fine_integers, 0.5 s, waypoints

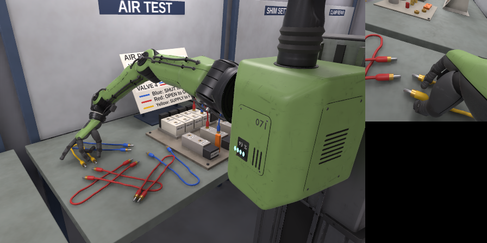R 342 -595 870, -8 35 -93, 98 21 0, 8, tips 19 27 125, 21 67 126, 6 33 91, -18 145 97. Base. Camera 409 287 1361, -42 -82 -39, -89 45 0
34190,-59483,86971,-17872,-22077,-3252,810,1920,2729,12459,2063,6731,12588,572,3347,9146,-1751,14484,9722,0,0,0

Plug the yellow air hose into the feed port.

34381,-59702,86294,-18182,-22106,-3124,758,1937,2773,12427,2060,6736,12586,574,3340,9146,-1745,14478,9704,1,0,-1
